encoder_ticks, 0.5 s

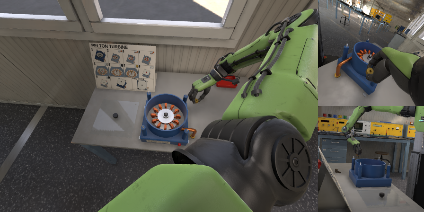R joints -61 103 77 60 53, 314 -449 183, -9 22 -97, 42 89 16, 17, tips 15 31 124, 24 63 125, 6 63 125, -10 42 57. Torso joints 765. Base. Head -37 57. Camera 106 -43 767, 43 -33 -84, -61 -80 0
1351,3224,2925,2727,2656,17,15,31,124,24,63,125,6,63,125,-10,42,57,765,0,0,2048,1624,2700

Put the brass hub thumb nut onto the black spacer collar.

1397,3328,3056,2628,2723,2,17,51,117,23,53,121,6,54,121,-10,42,57,765,0,0,2048,1624,2700
